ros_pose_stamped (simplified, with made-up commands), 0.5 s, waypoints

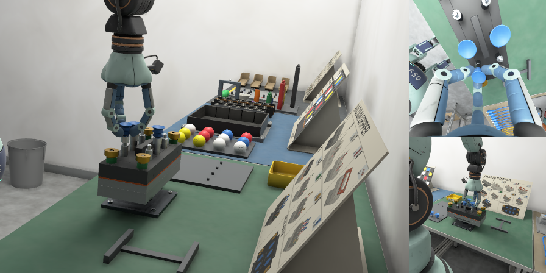R 356 -77 164, 3 2 -100, 48 -88 -1, 14, tips 0 -15 145, 15 8 145, -12 7 145. Base. Camera 529 -1017 401, -2 97 -24, 99 4 10
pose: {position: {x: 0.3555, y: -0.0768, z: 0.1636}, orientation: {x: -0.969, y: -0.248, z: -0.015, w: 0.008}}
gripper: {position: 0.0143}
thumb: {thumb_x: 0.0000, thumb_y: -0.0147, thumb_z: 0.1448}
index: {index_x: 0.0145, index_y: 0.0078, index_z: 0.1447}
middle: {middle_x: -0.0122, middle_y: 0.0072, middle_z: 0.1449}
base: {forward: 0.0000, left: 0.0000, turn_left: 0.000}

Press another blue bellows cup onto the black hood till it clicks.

pose: {position: {x: 0.3555, y: -0.0768, z: 0.1556}, orientation: {x: -0.969, y: -0.248, z: -0.014, w: 0.008}}
gripper: {position: 0.0019}
thumb: {thumb_x: 0.0000, thumb_y: 0.0014, thumb_z: 0.1358}
index: {index_x: -0.0060, index_y: -0.0050, index_z: 0.1317}
middle: {middle_x: 0.0078, middle_y: -0.0032, middle_z: 0.1329}
base: {forward: 0.0004, left: 0.0000, turn_left: 0.000}
